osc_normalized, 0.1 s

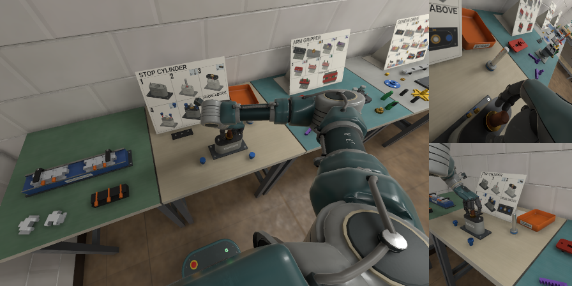R 510 -239 114, -1 0 -100, 34 -94 0, 44, tips 15 17 124, 24 76 125, 6 76 125, -10 40 66, -22 39 59. Base. Head -20 55. Camera 122 -29 670, 54 -19 -82, -34 -94 0

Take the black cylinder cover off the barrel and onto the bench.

[0.000, 0.001, -0.025, 0.000, 0.000, 0.000, 0.08, 0.000, 0.000, 0.000, 0.000, 0.000, 0.000, 0.000, 0.000, 0.000, 0.000, 0.000, 0.000, 0.000, 0.000, 0.000, 0.000, 0.000, 0.000, 0.000, 0.000]
